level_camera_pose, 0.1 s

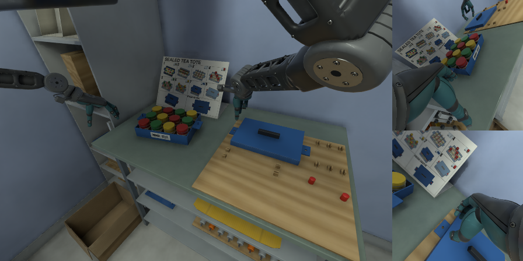R 164 413 680, 0 100 0, 27 0 96, 41, tips 15 20 124, 24 76 125, 6 76 125, -10 40 65. L -437 418 679, 0 100 0, -86 0 -50, 96, tips 15 12 123, 21 -106 124, 4 -106 125, -13 -107 122. Base. Camera 532, -3 59 81, 100 5 0
R541603420500600500527500596041t500500500i500500500m500500500r500500500 L391604420500600500414500450096t500500500i500500500m500500500r500500500 B500500500

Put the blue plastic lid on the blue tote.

R553603415500600500535500594040t500499500i500498500m501500500r500500501
